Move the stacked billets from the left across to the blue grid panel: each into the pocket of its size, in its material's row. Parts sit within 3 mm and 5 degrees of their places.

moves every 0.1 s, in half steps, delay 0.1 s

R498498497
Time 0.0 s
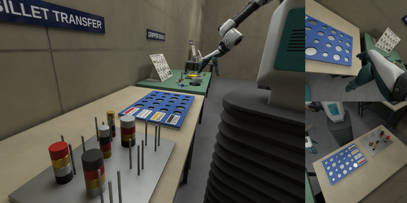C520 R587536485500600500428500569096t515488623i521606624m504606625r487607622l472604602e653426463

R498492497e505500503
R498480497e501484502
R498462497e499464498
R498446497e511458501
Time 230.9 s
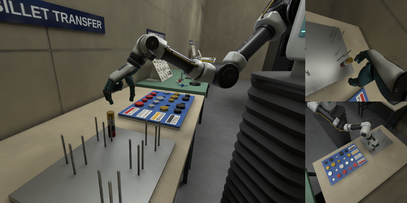C520 R470550387500600501404501471062t515508624i524585625m506585626r490540566l479539559e567522396

R468516467498528501500
R481522479498518501500
R493518491
R502512499
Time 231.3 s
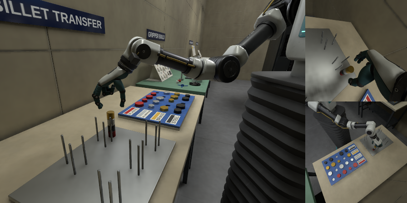C520 R464553381501600500401501487062t515508624i524585625m506585626r490540566l479539559e565518393

R503506500
R504502499
hold
R503498498
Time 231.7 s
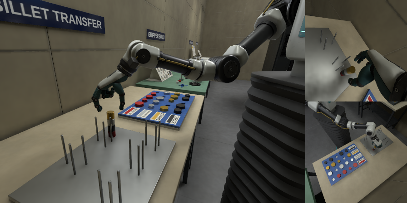C520 R463555381500600500401500488062t515508624i524585625m506585626r490540566l479539559e566519393

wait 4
R503496500
hold
hold
R504496499
hold
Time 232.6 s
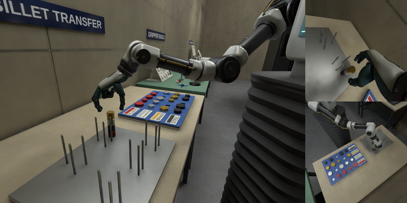C520 R463555382500600500401500488062t515508624i524585625m506585626r490540566l479539559e566519393

hold
R500508497t500508500i500491500m500491499
R498522497t500512500i500488500m500487499
R499524498i500488500m500488500
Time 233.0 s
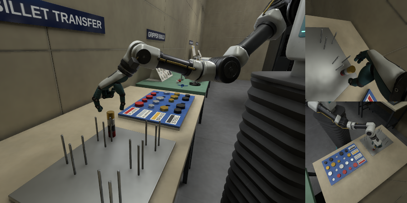C520 R464556381500600500401500488054t515512625i524580625m506580625r490540566l479539559e566519393

R502516499t500511500i500488500m500488500
R503506498t500510500i500488500m500488500
Rt500510500i500490500m500493500
Rt500509500m500495500
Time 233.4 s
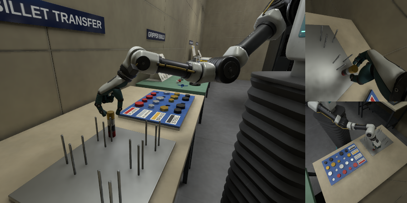C520 R463560381500600500401500488025t515525625i524565626m506565625r490540566l479539559e566519393

Rt501506498i499496499m500497499
Rt503523492i497488496m499488495r500501498l500500498
R502498499t505536483i496480492m499481490r500500497
Rt505536484l501500497
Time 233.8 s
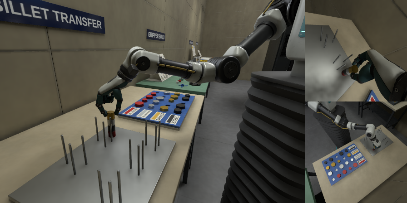C520 R463560381500600500401500488020t515528624i524564626m506563625r490540565l479539558e566519393

Rt504537483i497478491m499481491r500500497
Rr500500497l501501498
Rt504535485i497479492l500500498
Rt504532487i497481493m500483492r500500497l500500498
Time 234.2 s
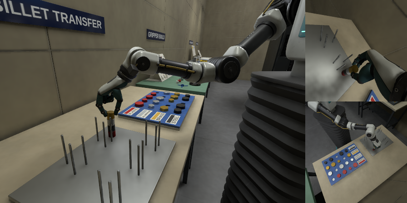C520 R463560381500600500401500488019t515529624i524563626m505562625r490540562l479540556e566519393

R504494499t504529489i497482494m500484493l500500498
R509478505500502500500t503527490i497484494m500486494r500501497l500501498
R515464516500506500500t502524491i496485495m499487494r500501497l500501498
R535462541501516502500t502522493i497487496m499488495l500501498
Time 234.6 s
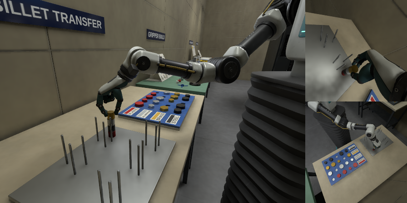C520 R464558382500600500401500489019t515528624i525563626m506562625r490540559l479540553e567520394

R558476569500526500500t502521494r500501498
R573494588500534500500t502521493m500489495l500501499
R575506594500536500500r500501499
R577514597502536499500
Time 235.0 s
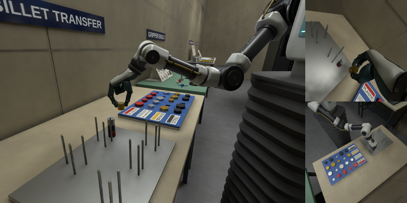C520 R475555396499600499400499507020t515527624i525562626m506562625r490541556l478541551e577531399

R576514595502536499500
R575514594502536499500t502524492r499502499
R576514595502536499500
R576514595502536499500
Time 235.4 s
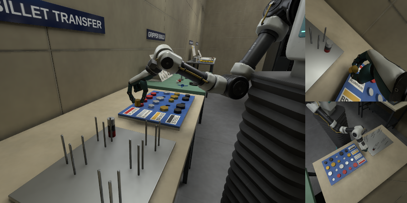C520 R489558415499600500405500531020t515527624i525562626m506562625r490543556l478542551e589540408

R576514595502536499500
R576514595500536500500
R576512595500536500500
R575512594500536497500
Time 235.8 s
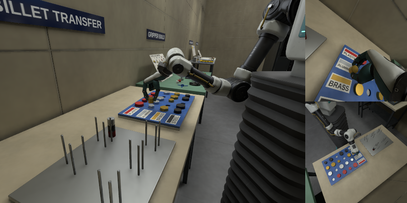C520 R504562434499600500415499553020t514527624i525562626m506562625r490543556l478542551e601545424

R575514594500536497500
R573520592502536499500
R570528588500534500500
R558536569500526500500
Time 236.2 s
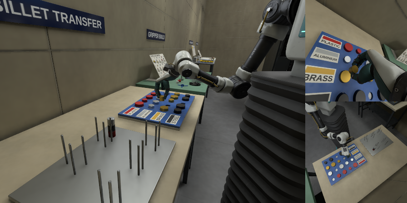C520 R519566453500600500431500572020t514527624i525562626m506562625r490543556l478542551e614544443

R543540550502520499500
R523534525
R506522508
R499512498500500500500
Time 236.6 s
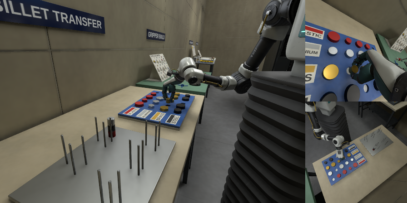C520 R527573462500600500440500580020t514527624i525562626m506562625r490543556l478542551e620543449

R499504496t503524492i497487495
R500500497
hold
hold
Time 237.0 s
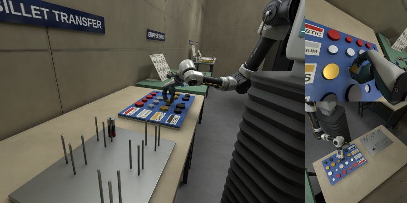C520 R526575462500600500440500580020t514527624i524562626m506562625r490543556l478542551e620543449

Rt504526491i497486495m500488495
hold
R498498497
Rt503526491
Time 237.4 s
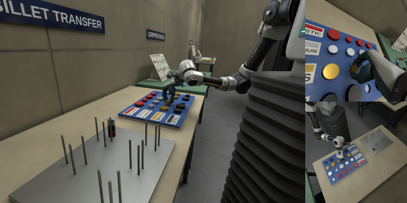C520 R526575462500600500440500580020t515527624i524562626m507562625r490543556l478542551e620543449

hold
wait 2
R500498500
R500502503
R500506503
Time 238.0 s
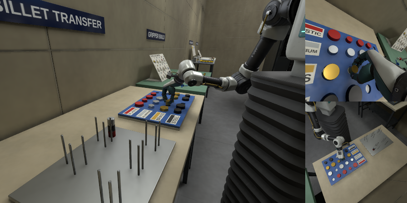C520 R526576462500600500440500580020t515527624i524562626m507562625r490543556l478542551e620543449

R500508500
R500508497
R500508497
R500508497t502525492m499489495
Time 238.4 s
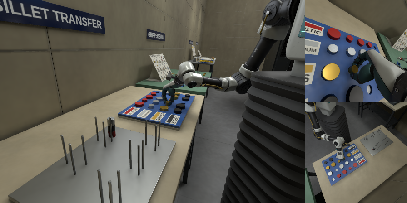C520 R526578462500600500440500580020t515527624i524562626m507562625r490543556l478542551e621543449

R500506497
R500504497
hold
hold
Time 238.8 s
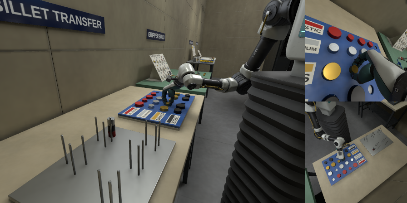C520 R526579462500600500440500580020t515527624i524562625m506562625r490543556l478542551e621543448

R500496497t503524492i498487495
Rt501511497i499494498m500495498
R499494498t500499500i500501500m500501500
Rt500497500i500503500m500503500
Rt500496500i500504500m500505500
R500492497t500489500i500514500m500514500r500499502l500499501
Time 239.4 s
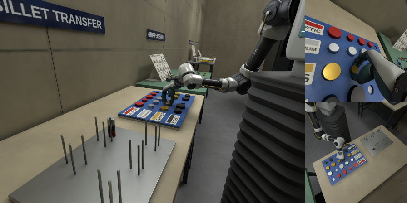C520 R526579462500600500440500580026t514524624i524565626m506565625r490543556l478542551e621543448

R502476499i499512500r500498506l500500503
R498458494t500495500m500508500r500498504l500499504
R483448475500492500500i500502500r501497504l501497504
R465452449500486500500r501498504l501498505
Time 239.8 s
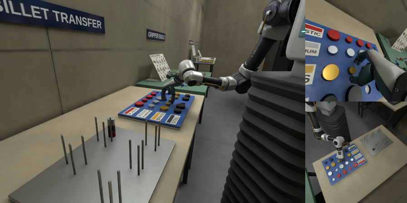C520 R525573461500600500439500579045t514516624i523577626m506576625r490541560l478540555e619543448

R447462427500478500500
R437470415502476499500r500500502
R432478411500472500500r500500502l500500502
R432480408500472500500
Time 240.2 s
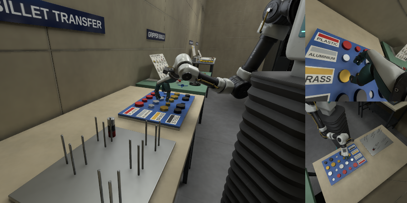C520 R513567446500600500427500568045t515517624i524577626m506576625r491539564l478539559e607546431

R433482410500472500500
R432480408500472500500r499501501
R432480408500472500500
R433480410500474503500
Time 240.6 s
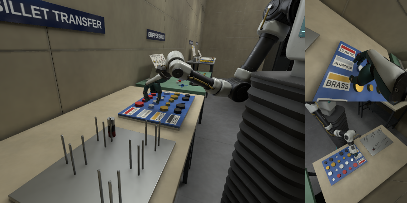C520 R499563428501600500415501553045t515517624i524577626m506576625r490540566l478539560e595543415

R435482409500472503500
R435482409498472501500
R435480409500472500500
R433480410500474500500
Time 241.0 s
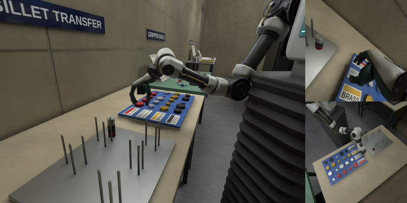C520 R486560411501600500407501536045t515517624i524577626m506576625r490540566l478539560e584537403

R433480410498472501500
R435480409498472501500
R435484409500472503500
R437490412500474503500
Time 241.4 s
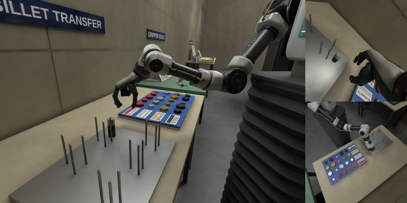C520 R472557393501600500402501518045t515517624i524577626m506576625r490540566l478539560e573527394

R447500427498478501500
R462510446498484501500
R481516469
R494516487
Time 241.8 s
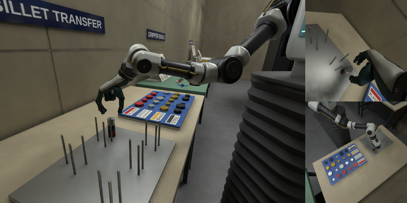C520 R463559381501600500400501506045t515517624i524577626m506576625r490540566l478539560e566518391

R502510499
R503506500
hold
R502498499500498500500
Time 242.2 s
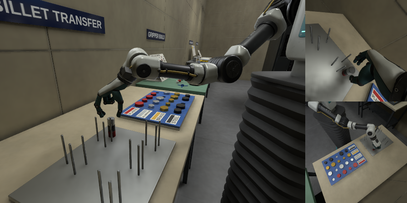C520 R463561381500600500400500506045t515517624i524577626m506576625r490540566l478539560e566519391

hold
hold
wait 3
R504496499
R506496501
